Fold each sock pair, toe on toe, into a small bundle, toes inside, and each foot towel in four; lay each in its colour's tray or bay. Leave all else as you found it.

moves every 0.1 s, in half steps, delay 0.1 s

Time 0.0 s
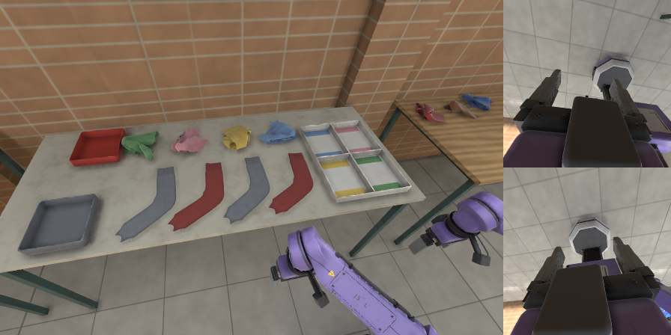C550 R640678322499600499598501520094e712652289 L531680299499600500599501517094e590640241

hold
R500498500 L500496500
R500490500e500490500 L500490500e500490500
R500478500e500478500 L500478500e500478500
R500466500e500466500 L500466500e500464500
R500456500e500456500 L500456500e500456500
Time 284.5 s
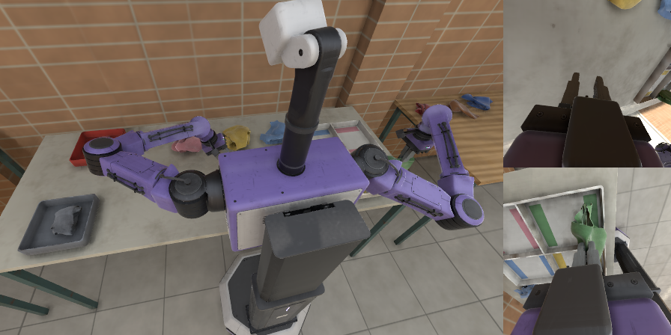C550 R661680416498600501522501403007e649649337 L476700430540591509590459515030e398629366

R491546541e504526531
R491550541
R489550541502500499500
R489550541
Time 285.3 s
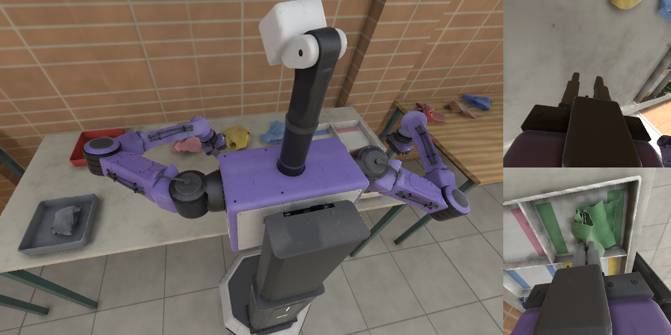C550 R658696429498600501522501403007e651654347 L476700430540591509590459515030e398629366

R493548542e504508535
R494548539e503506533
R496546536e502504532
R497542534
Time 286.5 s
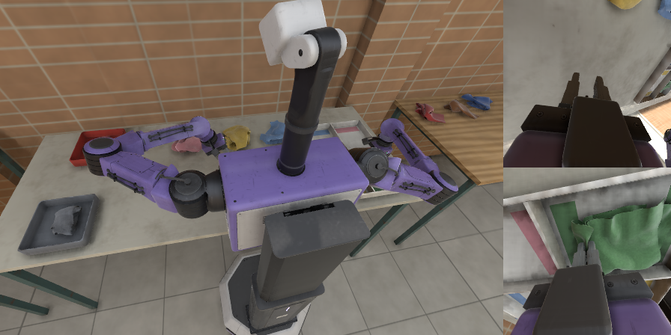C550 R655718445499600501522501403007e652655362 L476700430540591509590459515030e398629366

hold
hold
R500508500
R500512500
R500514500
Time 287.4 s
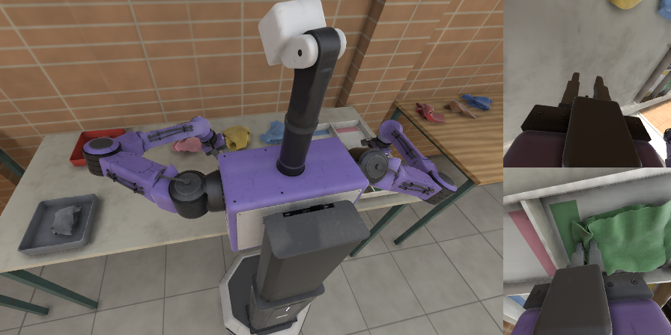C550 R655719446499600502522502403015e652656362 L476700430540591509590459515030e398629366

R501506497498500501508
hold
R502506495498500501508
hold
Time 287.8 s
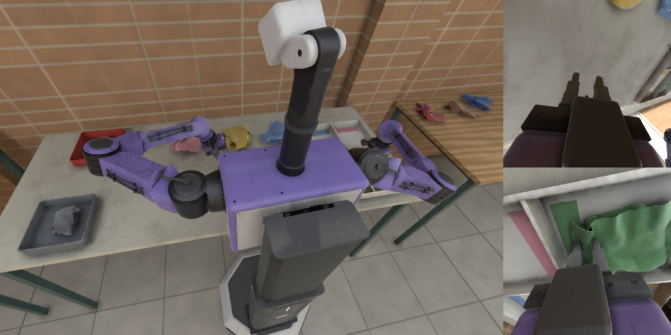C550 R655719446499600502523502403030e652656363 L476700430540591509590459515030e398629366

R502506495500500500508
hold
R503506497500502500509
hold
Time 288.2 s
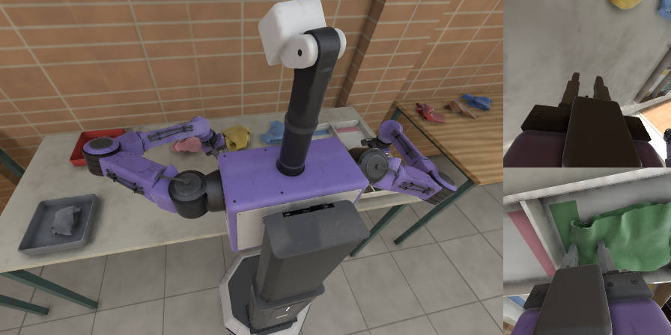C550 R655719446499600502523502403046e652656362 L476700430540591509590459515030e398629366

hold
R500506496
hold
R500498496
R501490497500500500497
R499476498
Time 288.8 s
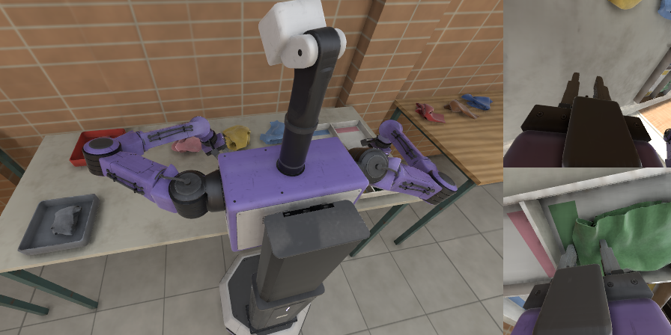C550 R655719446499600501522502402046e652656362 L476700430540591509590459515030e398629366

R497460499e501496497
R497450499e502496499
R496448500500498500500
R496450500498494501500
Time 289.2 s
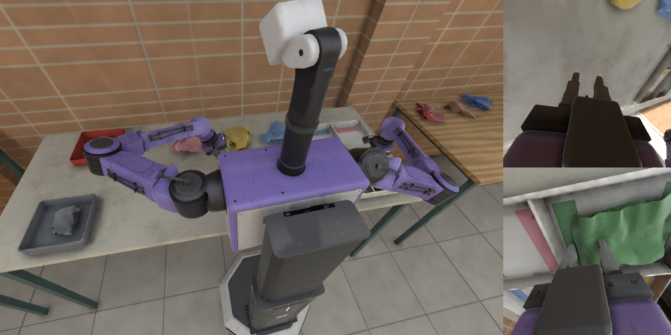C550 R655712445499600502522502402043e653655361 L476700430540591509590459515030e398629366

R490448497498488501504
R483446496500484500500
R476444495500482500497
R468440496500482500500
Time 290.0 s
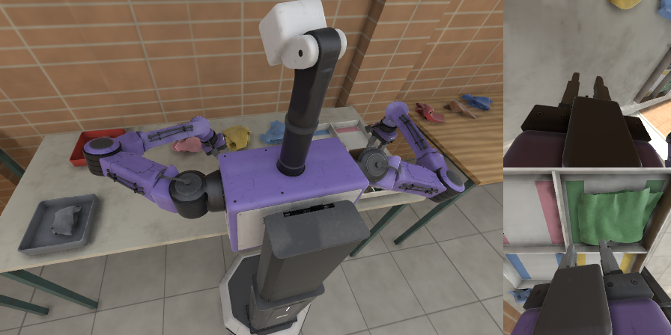C550 R647694444499600501538502408044e654651361 L476700430540591509590459515030e398629366

R465456495500482500500
R474466495498482501500
R484478498498482501500
R491488499
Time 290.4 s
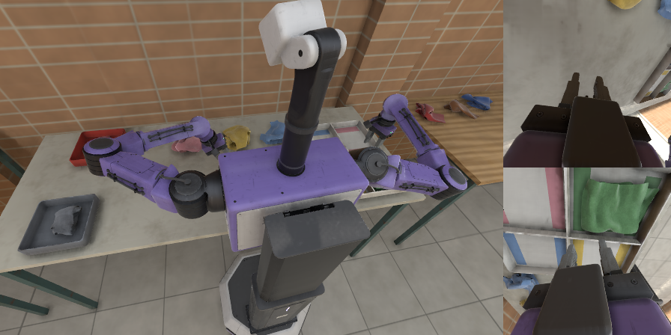C550 R641686443499600502548502412044e655648362 L476700430540591509590459515030e398629366

hold
R499498498500498500500
hold
hold
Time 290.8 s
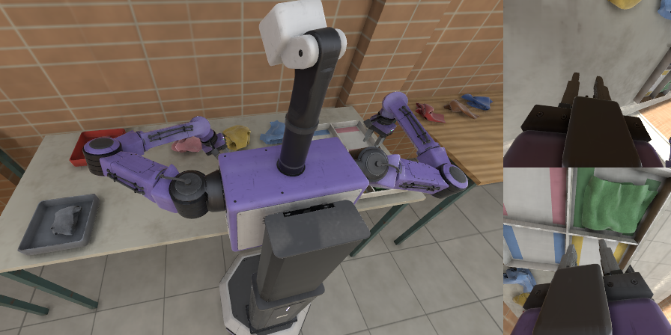C550 R640684443499600501553501415044e655648362 L476700430540591509590459515030e398629366

hold
R486498502503488503500 L497498514504504505504
R472498501508474503500 L492494529508506510500
R458494502510466504500 L485490543511508515500e512496525
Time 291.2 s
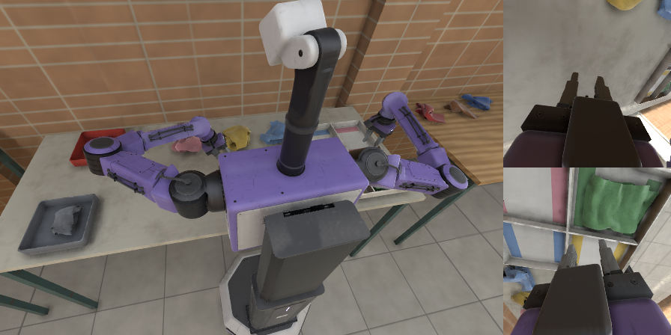C550 R639684443498600502556503417044e655648362 L476700432539592509591460514034e398629366

R452492505511464506500e495520498 L480488551513508516500
R448490504511462506500e494518502 L476484557514508518500
R445488503511462506500e493520505 L475482560514508518500
R441488505511462506500 L475480564514508518500
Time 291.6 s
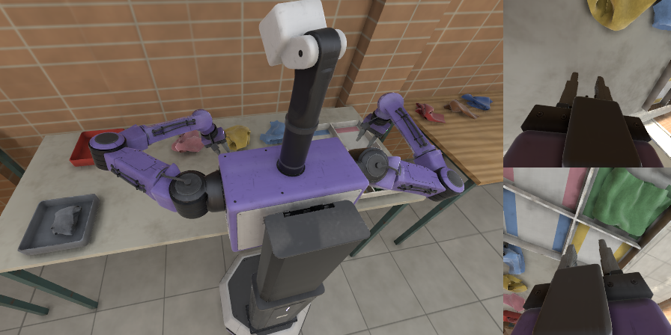C550 R630683444494599508573510432044e654651362 L472698441531594514595468506034e401628370

R438490506509464507500 L474482567514508518504
R434490508511464506500 L476484568513506516500
R431490507510462504500 L480486567513506516500
R431488505511462506500 L484490565514508518500
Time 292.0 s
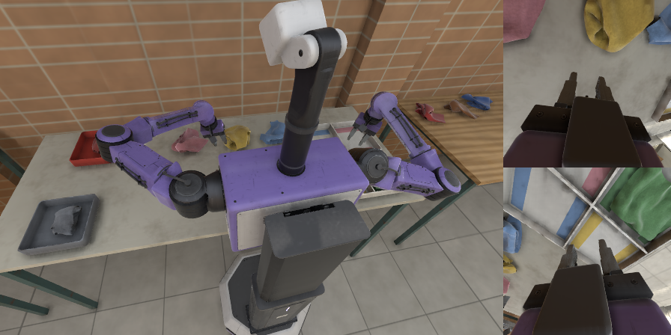C550 R618681445487598513587517453044e653652364 L468695454521596521598479499038e405625377

R432486504511462506500 L486494560514508518500e523498529
R430486503511464506500 L489498557512508514500e523506529
R425486503511464506500e499498524 L492502555510508509503
R426488504511464506500e500492526 L493506557509510507500
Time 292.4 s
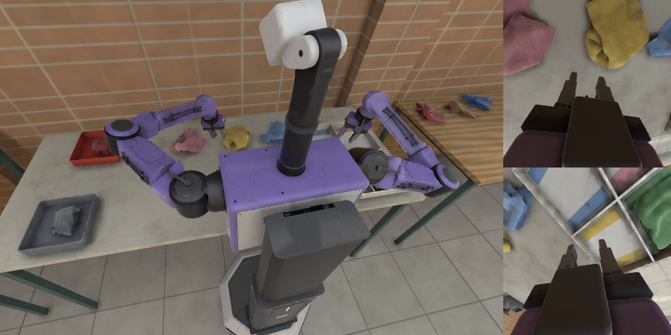C550 R606678446481597516594522475044e654652367 L466694464513595527599488493041e409625383

R429488505509462507500e500492530 L491512558507510506495
R431488507509462507500 L496516560507510506500
R431486507511462506500 L501518560507508506500
R430486507511464506500 L505522559507508506500
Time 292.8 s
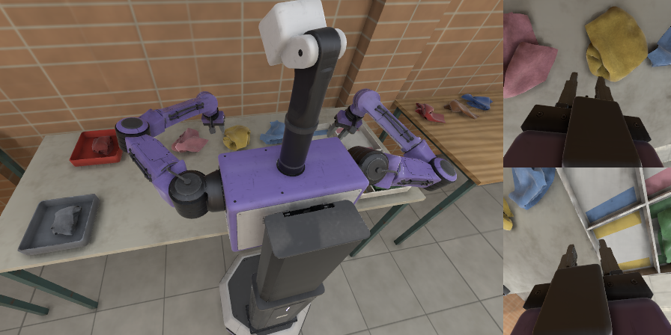C550 R594677447475596516597526496044e654650371 L465696473512595530599492487036e413627387

R430488507511464506500 L504524557507508506500
R430490507511464506500 L502524553507510506500
R434490508511462506500 L503522549507510506500
R438488506511462506500 L505518543507508506500
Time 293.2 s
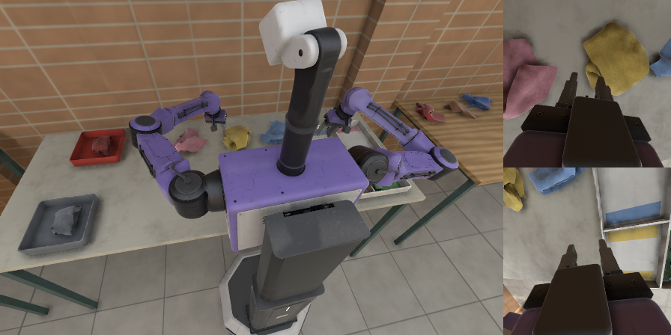C550 R582675448469594516594528519044e654644378 L465700483510594532598496482036e419630393

R441490505511462506500 L504514537507508506500
R445490503512462508500 L504510526507508506500e517518510
R448490504512464508500 L503508518507510506500e512514508
R452492505512464508500
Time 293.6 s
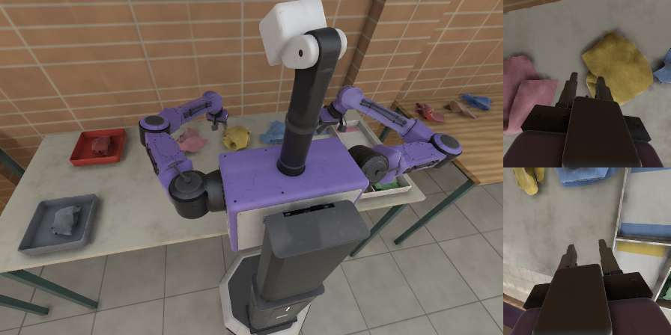C550 R572673449462591514586529542044e654635384 L466703489509593535597500476036e425632396

R457492505511462506500
R460496503511462506500 L500502500
R467494505511464506500
R480498504507476506500
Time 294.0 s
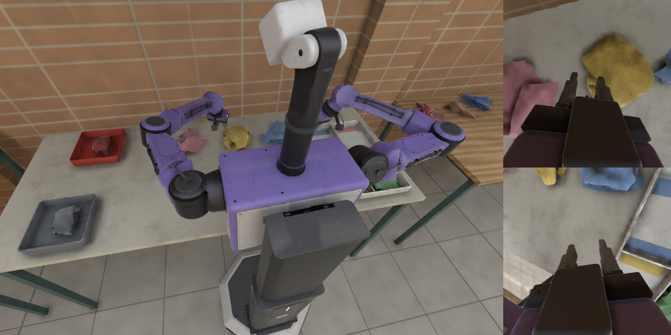C550 R564672450456589511573528562044e652626388 L466703490508593536597502474036e425633397

R490498502503488503500
hold
hold
hold
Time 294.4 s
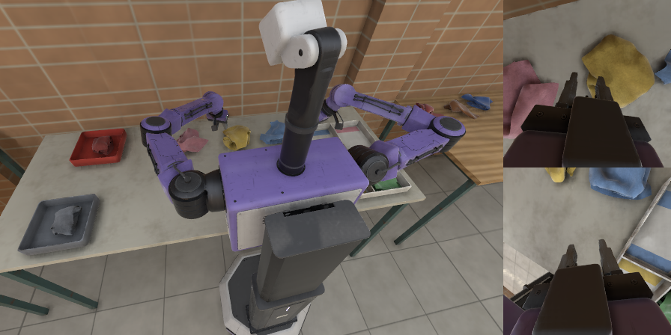C550 R562671450454588509567528569044e651623390 L466703490508593536597502474036e425633397

L502508506500500500503
L508516514500500500496
L511524521
L513526527
L517530530
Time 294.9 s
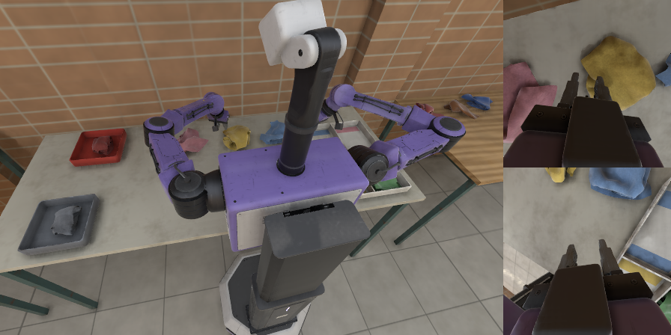C550 R562671450454588509567528568044e651623390 L467706493508593536597502474032e429636399

L517532532503500501497
L517530532503500501507
L516528528
L514526523
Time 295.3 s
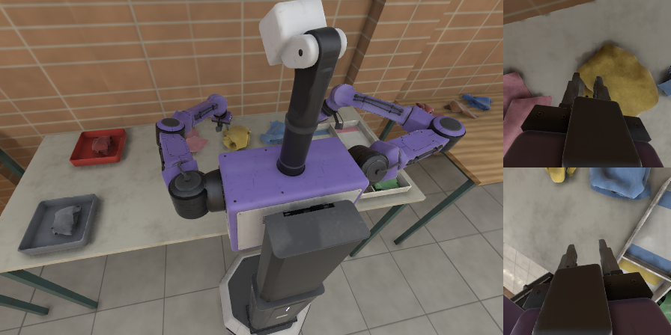C550 R562671450454588509567528568044e651623390 L470711498508593536597502474029e436639402

L509524518500500500500
L505524513
L503524507500500500503
L502526506500500500503
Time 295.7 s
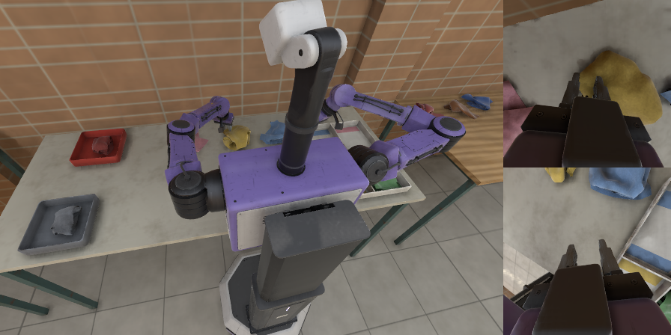C550 R562671450454588509567528568044e651623390 L472715501508593536597502474029e443642404

L502526504500500500495
L502522504
L502518504
L502516504
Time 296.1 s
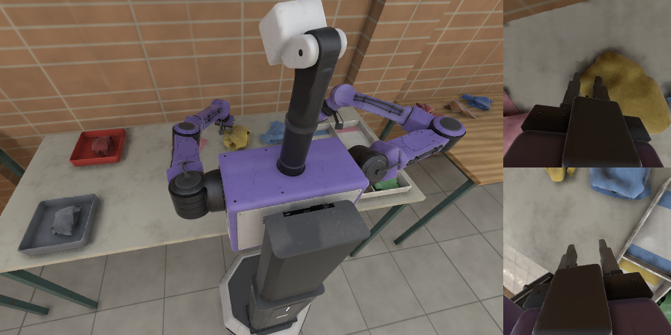C550 R562671450454588509567528568044e651623390 L472720502508593536597502474027e446645404

L502512504
hold
hold
hold
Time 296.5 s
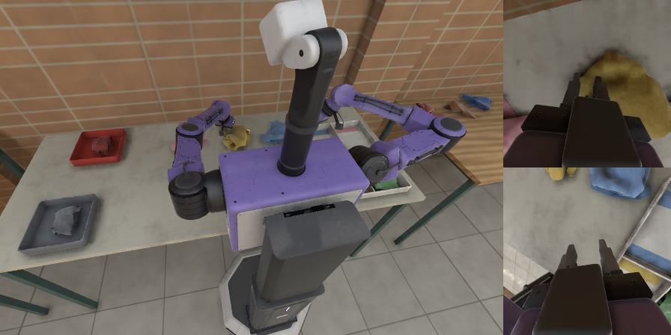C550 R562671450454588509567528569044e651623390 L472721502508593536597502474027e449646405

L501508502500500500494
hold
hold
L500508500500500500496
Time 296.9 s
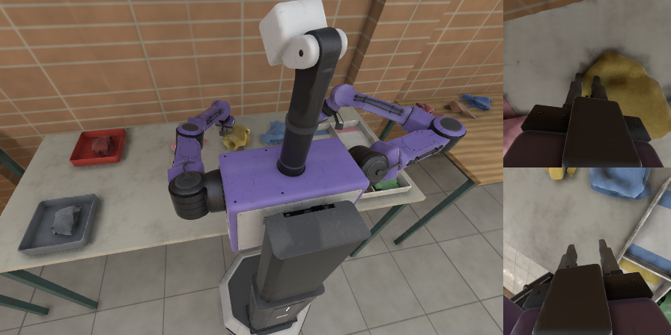C550 R562671450454588509567528569044e651623390 L472721503508593536597502474021e449646405

hold
hold
hold
L500508500500500500495
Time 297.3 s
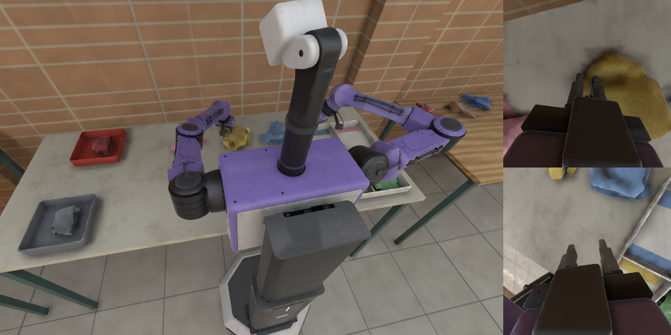C550 R562671450454588509567528568044e651623390 L472721503508593537597502474018e448646405

hold
hold
hold
L500508500499500498496
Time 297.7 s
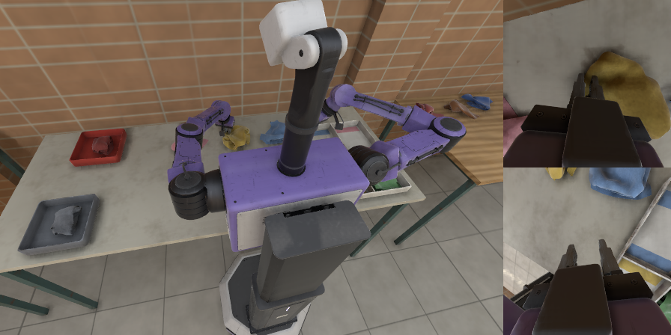C550 R562671450454588509567528568044e651623390 L472721503508593537597502474013e448646404

hold
hold
hold
L500508500498500501497
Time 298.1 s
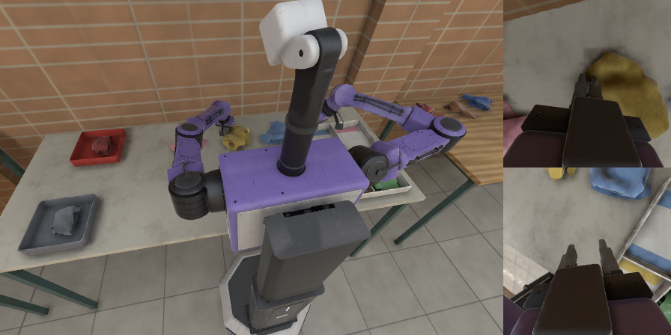C550 R562671450454588509567528568044e651623390 L472721503508593537597502474008e448646404

hold
hold
L500508500500500500500
hold
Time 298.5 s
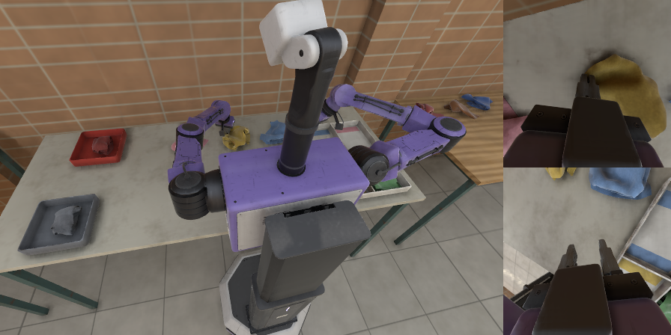C550 R562671450454588509567528568044e651623390 L472721503508593536597502474003e449646405

hold
hold
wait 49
L501496497
L503482497e481494497
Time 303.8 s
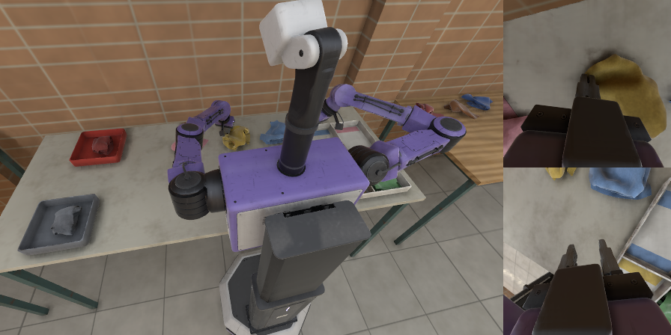C550 R562671450454588509567528568044e651623390 L472721503508593537597502474003e448646405

L503468497
L504458494
L503450492
L502446488
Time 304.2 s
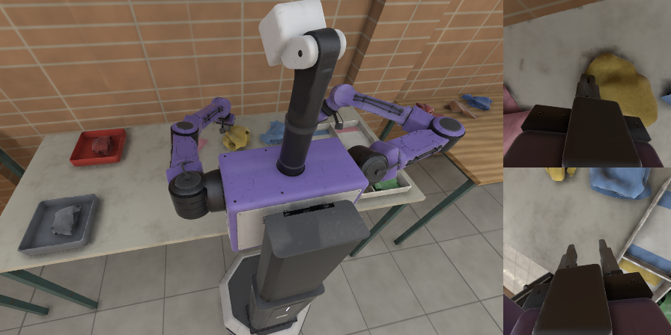C550 R562671450454588509567528568044e651623390 L473716502508593537597502474003e445644404

L502442488504500498500
L502438488506500498500
L504434488510500498500e453466485
L505428485510500498500
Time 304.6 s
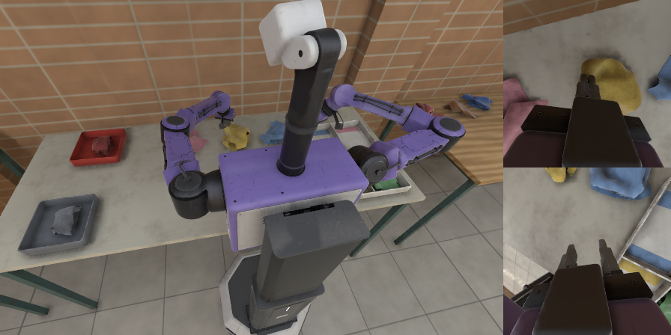C550 R562671450454588509567528568044e651623390 L473706500508592539597502474003e438637403

L506420482510500498500
L506412482509500496500
R497500499506496504500 L507408480509500496500e460454477
R495500498509492507500 L508406477509500496500e462460477
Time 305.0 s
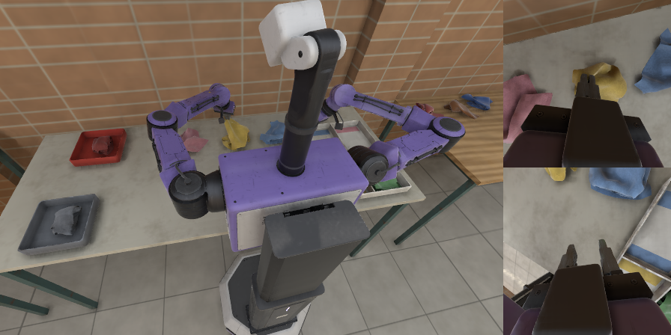C550 R562671450454588509567528569044e651623390 L474691497509589545597502475003e430630400

R490500497513488510500 L507402475510500498500
R488498496515488511500 L506400478510500498500
R481498497515488511500 L506398478510500498500
R477498497516488513500 L508400477509502496500e478460479
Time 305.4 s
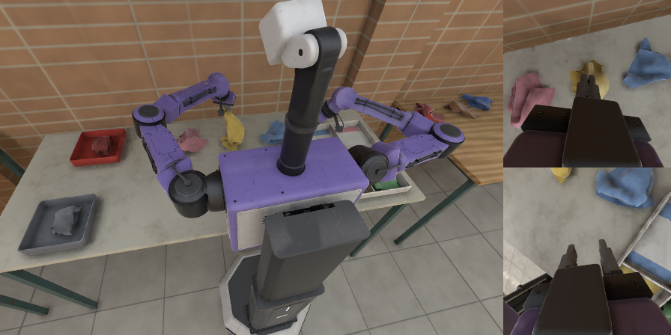C550 R560671449447584513560526576044e653629387 L476672493511585551597503475003e423620394

R472498496515488511500 L507404475507502497500e480466478
R469498498515488511500 L506410474507500497500e479468474
R467498498513488512500 L503410471508500499500e480464473
R465498499513488512500 L499408466508500499500e476466469
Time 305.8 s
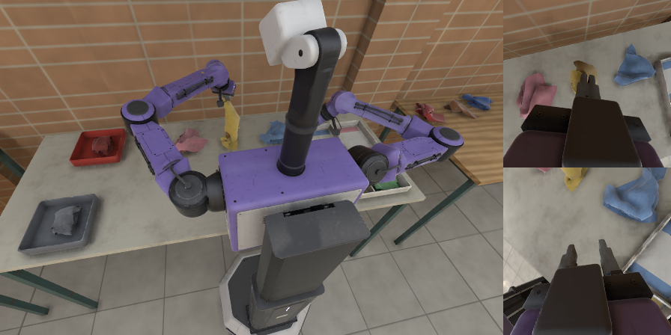C550 R555671449441579516553523581044e653630386 L477657489512582555597502475003e420615391

R462498496514488514500 L497408460508500499500
R459496495516488513500 L497408456507500497500
R459496495516488513500 L498408453507500497500
R462496496515490511500 L498416453507500497500
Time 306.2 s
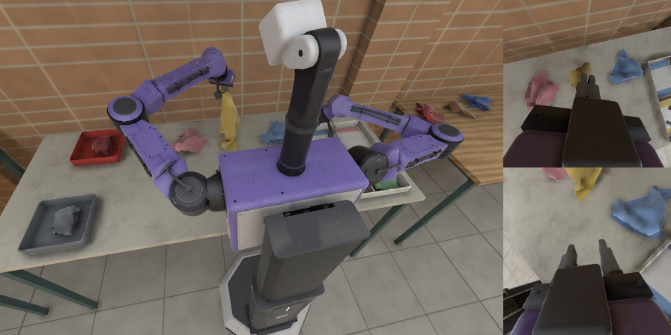C550 R548670448433572518544519588044e652627388 L476639481514579560597502475003e415607384

R475498497510492509500 L498442468
L498472484e494494490
Le498504501
hold
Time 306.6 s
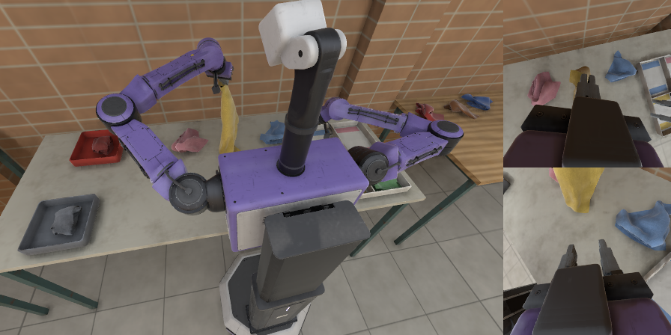C550 R545670448430569519541516590044e652626389 L476632477514577562597502475003e414604381

hold
R484500498505496502500 L499470483503500501500
R471498497509492507500 L501438465506500500500
R463496494513490510500 L500418452508500499500
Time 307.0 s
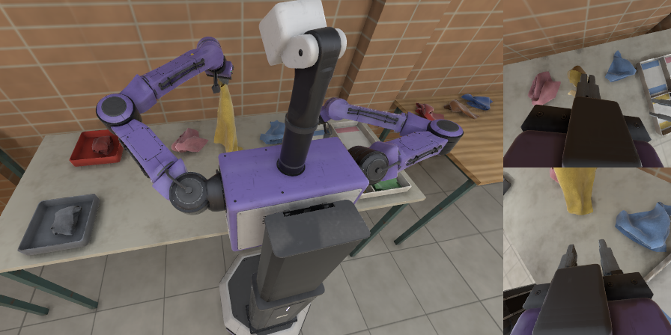C550 R543670448429568519539515591044e652625389 L476629476514577562597503475003e413604381

R464494496515488511500 L501420450507500497500e486476467
R465496495516488513500e493494516 L500428452507500497500e488482470
R467496498516488513500e492496516 L500436457508500499500e488486470
R471498497516488513500 L499450460506500500500
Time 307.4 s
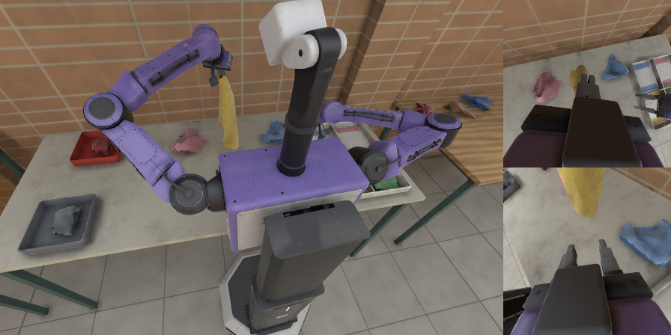C550 R537670447423561520532509594044e650621393 L476616467515574566597502475003e411600375

R475496497515488511500 L500458463506500500500
R480496498513488512500 L503466464504500498500
R484498498513488512500 L502472467
R489500500510492509500 L500476470
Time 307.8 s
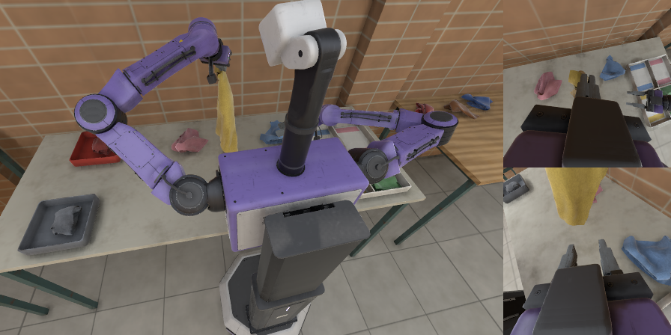C550 R532669447417553519523502597044e649622395 L476608460515571569597503475003e409597369

R496500500 L500480474
L500484478
L499490483
L500494489
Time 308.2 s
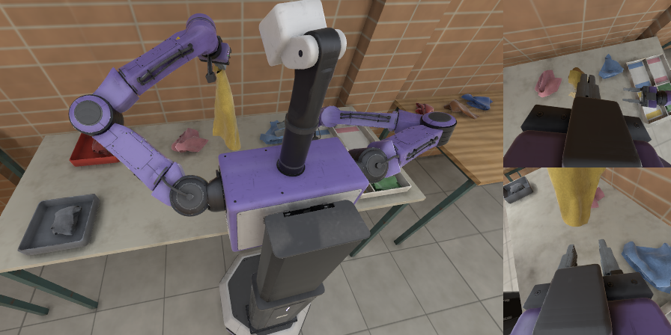C550 R532669447416551519522500598044e649622395 L476605456515571569597503475003e408596367

hold
hold
hold
hold
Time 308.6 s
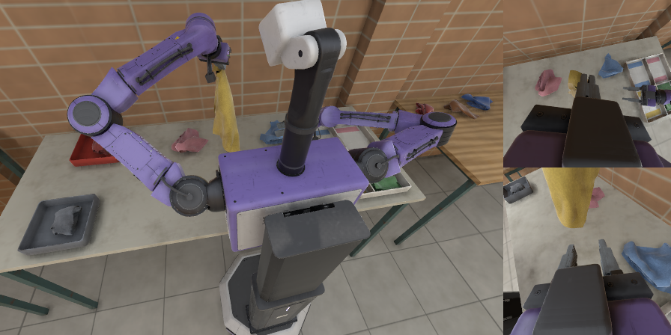C550 R532669447416551519522500598044e649622395 L476605455515571569597503475003e408595366

hold
hold
hold
hold
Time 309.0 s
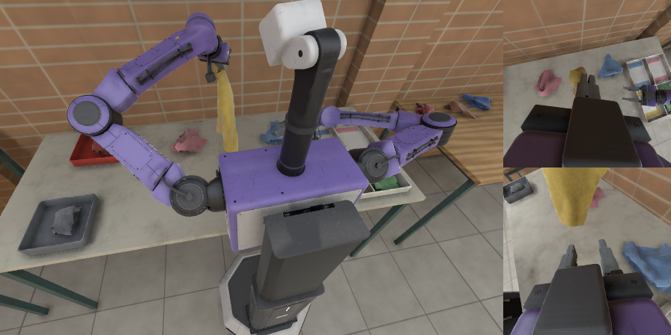C550 R532669447416551519522500598044e649622395 L476604455515571569597503475003e408595366

hold
hold
hold
hold
